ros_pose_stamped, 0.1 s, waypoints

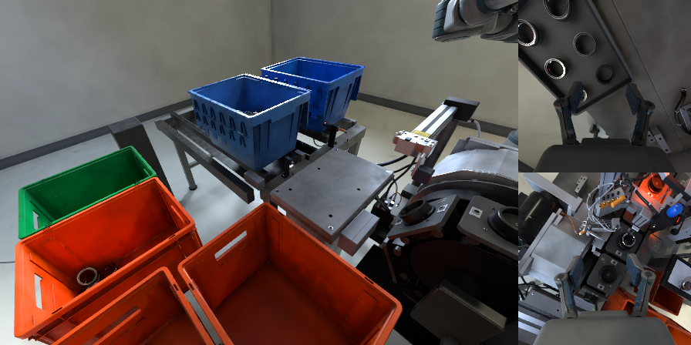R 619 -245 1069, 5 59 -80, 97 17 19, 72. L 561 568 757, 17 12 -98, 55 -84 -1, 72. Base. Camera 1094 -578 1212, -67 -39 -63, -46 89 -6
right_pose: {position: {x: 0.6192, y: -0.2454, z: 1.0693}, orientation: {x: -0.590, y: -0.744, z: -0.262, w: 0.173}}
right_gripper: {position: 0.0720}
left_pose: {position: {x: 0.5605, y: 0.5685, z: 0.7572}, orientation: {x: -0.954, y: -0.283, z: -0.098, w: 0.032}}
left_gripper: {position: 0.0720}
base: {forward: 0.0000, left: 0.0000, turn_left: 0.000}

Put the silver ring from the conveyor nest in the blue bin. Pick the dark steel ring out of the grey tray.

right_pose: {position: {x: 0.6300, y: -0.2442, z: 1.0636}, orientation: {x: -0.619, y: -0.715, z: -0.274, w: 0.177}}
left_pose: {position: {x: 0.5605, y: 0.5692, z: 0.7569}, orientation: {x: -0.954, y: -0.283, z: -0.099, w: 0.032}}
base: {forward: 0.0001, left: -0.0002, turn_left: 0.001}
